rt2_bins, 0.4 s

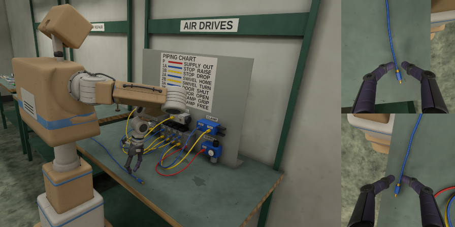R 201 -275 44, -10 9 -99, 98 18 -8, 14, tips 0 -16 146, 0 15 147. L 252 258 45, -1 -10 -99, -100 9 0, 14, tips 0 15 146, 0 -15 146. Base. Camera -341 -999 631, 70 64 -31, 69 -72 6

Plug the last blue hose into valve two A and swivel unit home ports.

0 130 124 124 128 128 128 227 128 128 128 128 128 128 129 133 124 128 128 128 228 128 128 128 128 128 128 128 128 128
